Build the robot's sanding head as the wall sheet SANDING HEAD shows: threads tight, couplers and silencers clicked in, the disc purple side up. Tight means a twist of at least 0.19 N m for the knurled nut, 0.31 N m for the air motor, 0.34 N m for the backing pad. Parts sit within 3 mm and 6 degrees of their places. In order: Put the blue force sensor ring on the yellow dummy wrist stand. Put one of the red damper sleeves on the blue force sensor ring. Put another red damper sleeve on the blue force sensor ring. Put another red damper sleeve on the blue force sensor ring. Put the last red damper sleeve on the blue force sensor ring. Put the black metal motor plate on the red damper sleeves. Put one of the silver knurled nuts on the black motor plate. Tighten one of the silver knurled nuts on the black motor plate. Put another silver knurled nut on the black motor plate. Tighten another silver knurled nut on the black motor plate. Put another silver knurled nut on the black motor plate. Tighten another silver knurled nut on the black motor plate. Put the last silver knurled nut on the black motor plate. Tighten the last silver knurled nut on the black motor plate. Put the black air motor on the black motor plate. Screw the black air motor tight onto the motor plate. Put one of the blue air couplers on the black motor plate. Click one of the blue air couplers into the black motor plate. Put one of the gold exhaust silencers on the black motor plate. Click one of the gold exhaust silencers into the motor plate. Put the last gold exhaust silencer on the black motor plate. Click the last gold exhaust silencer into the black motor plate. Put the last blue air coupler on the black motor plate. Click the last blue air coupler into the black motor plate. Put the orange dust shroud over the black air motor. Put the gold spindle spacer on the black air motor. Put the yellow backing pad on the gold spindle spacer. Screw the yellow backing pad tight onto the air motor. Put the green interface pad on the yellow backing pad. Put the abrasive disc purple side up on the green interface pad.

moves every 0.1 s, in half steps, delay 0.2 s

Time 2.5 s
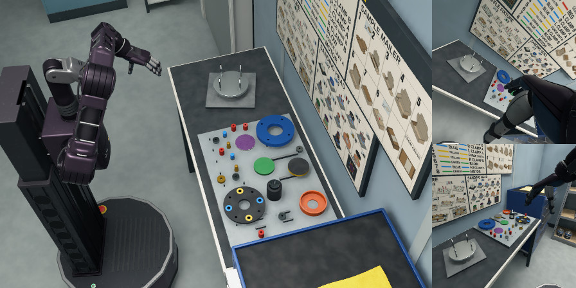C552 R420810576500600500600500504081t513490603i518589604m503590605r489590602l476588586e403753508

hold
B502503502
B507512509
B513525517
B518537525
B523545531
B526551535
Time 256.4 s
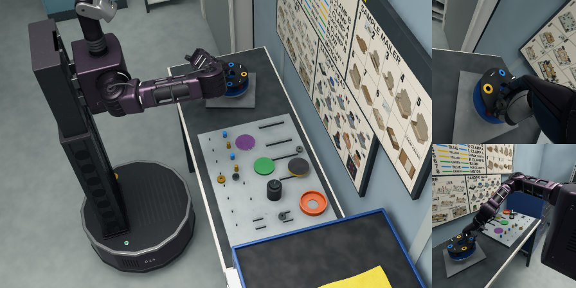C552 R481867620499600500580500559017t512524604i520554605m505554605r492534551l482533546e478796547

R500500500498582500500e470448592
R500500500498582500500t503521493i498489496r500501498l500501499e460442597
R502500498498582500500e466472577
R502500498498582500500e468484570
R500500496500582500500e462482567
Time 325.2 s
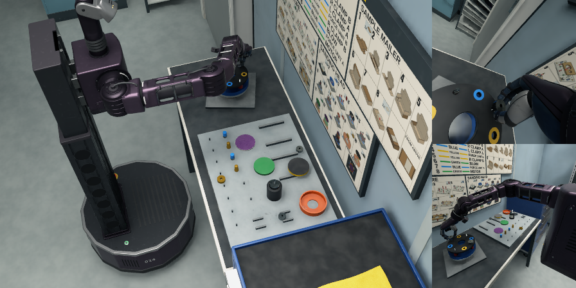C552 R503864640506600500534498594019t513521604i520553606m505553606r492535549l482534545e478804555

hold
R498500500
hold
R498502500
R498504500
R498504500
R498504500
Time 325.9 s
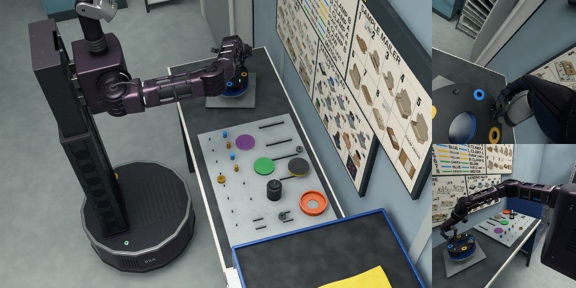C552 R503865640506600500533498594019t513521604i520553606m505553606r492535550l482534545e478805554

R498504502
hold
R498502500
hold
hold
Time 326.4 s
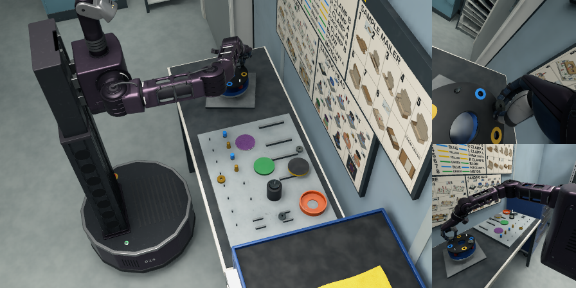C552 R503866640506600500533498594019t513521604i520553606m505553606r492535550l482534545e478805555

R498502500500512506500t499510498i499495499m500495498
R498502498501524512500t499511497i499495498r500500499l500501499
R500502500501532510500t500511497r500500498
R500502500500540504500t501512497i499494498m500493497l500500498
R498500500498556502500t502513497i499493498r500501498l500500498
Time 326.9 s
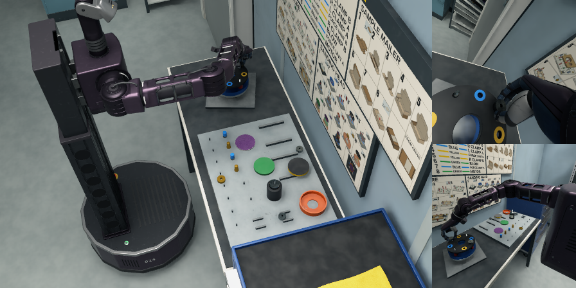C552 R503866639500600500546500589018t511522604i520553605m505553606r492535549l482535544e477805555

R498500500498574500500t502515496m500492497
R500500500500582500500i499492498
R500500500500584498500
R500500500500582498500t502515496
R500500500500584500500
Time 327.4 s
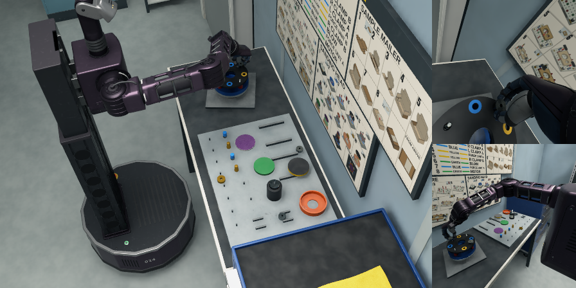C552 R503866639499600500589501546018t512522604i521553605m505552606r492536547l482535543e476802563

R500500498500584500500e477522560
R498502498498584500500
R498504498498584500500
R498502498498580500500e438456595
R500500498500566500500e441468583
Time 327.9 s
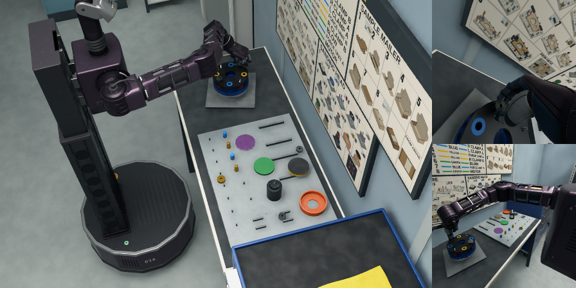C552 R503866638499600500597501474018t512522604i521552605m505552605r492536547l482535543e468803580

R500500498500550498500t503516496e451490562
R500500498500528498500t503514496i498494498m500494498e471500534
Rt504516496e487500515
hold
Rm499494497
